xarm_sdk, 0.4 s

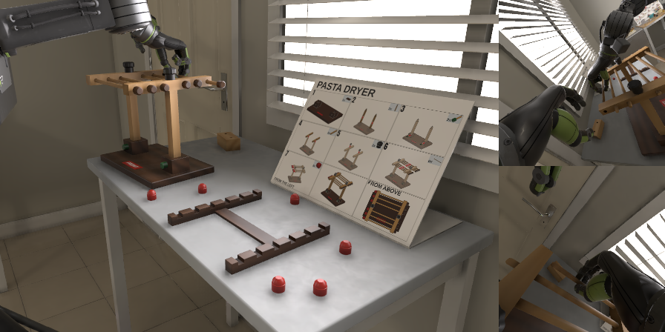R 525 178 258, 25 3 -97, 91 33 25, 6, tips 14 38 125, 21 59 125, 4 59 125, -10 40 66, -22 39 60. L 472 355 337, 24 -35 -91, -52 75 -42, 46, tips 15 -16 124, 23 -77 125, 6 -77 125, -10 -40 66, -21 -39 59. Base. Camera 257 -1054 401, 35 88 -33, 93 -37 0
right.set_servo_cartesian([525.4, 177.5, 258.5, 165.5, 3.1, 109.0])
right.set_gripper_position(51)
right.move_thumb(14.5, 38.4, 124.5)
right.move_index(21.2, 59.3, 125.2)
right.move_middle(3.7, 59.0, 125.0)
right.move_ring(-9.7, 40.0, 65.8)
right.move_little(-21.6, 38.9, 59.7)
left.set_servo_cartesian([472.1, 355.2, 337.3, -155.1, 0.0, -145.4])
left.set_gripper_position(408)
left.move_thumb(15.2, -16.4, 124.3)
left.move_index(23.5, -77.4, 125.3)
left.move_middle(6.0, -77.4, 125.3)
left.move_ring(-9.8, -39.9, 66.0)
left.move_little(-21.4, -39.4, 59.2)
base.move(0.0, 0.0, 0.0)

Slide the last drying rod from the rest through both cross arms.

right.set_servo_cartesian([524.1, 179.3, 258.9, 165.4, 3.0, 109.0])
right.set_gripper_position(0)
right.move_thumb(15.8, 47.2, 121.8)
right.move_index(21.0, 54.8, 123.7)
right.move_middle(3.9, 55.2, 123.6)
right.move_little(-21.1, 39.1, 59.7)
left.set_servo_cartesian([472.3, 354.8, 337.3, -155.2, 0.0, -145.4])
left.set_gripper_position(409)
left.move_thumb(15.2, -16.9, 124.3)
left.move_index(23.5, -77.6, 125.3)
left.move_middle(6.0, -76.8, 125.2)
left.move_ring(-9.8, -39.8, 66.0)
left.move_little(-20.9, -39.5, 58.4)
base.move(0.1, -0.1, 0.0)
